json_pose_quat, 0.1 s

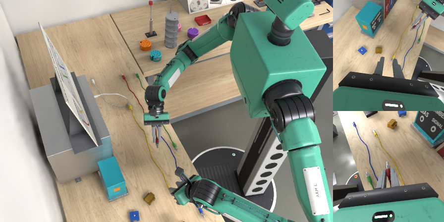R 470 15 67, 5 65 -76, 100 -9 -1, 12. L 446 304 177, 34 -52 -78, -84 -54 -1, 25. Base. Camera 611 823 1327, -13 -60 -79, -99 17 4
{"right": {"position": [0.470, 0.015, 0.067], "rotation": [0.236, -0.692, -0.634, -0.254], "gripper": 0.012}, "left": {"position": [0.446, 0.304, 0.177], "rotation": [0.152, 0.828, -0.454, 0.291], "gripper": 0.025}, "base": [0.000, 0.000, 0.000]}

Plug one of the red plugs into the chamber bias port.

{"right": {"position": [0.477, 0.039, 0.084], "rotation": [0.214, -0.742, -0.574, -0.272], "gripper": 0.000}, "left": {"position": [0.447, 0.304, 0.177]}}
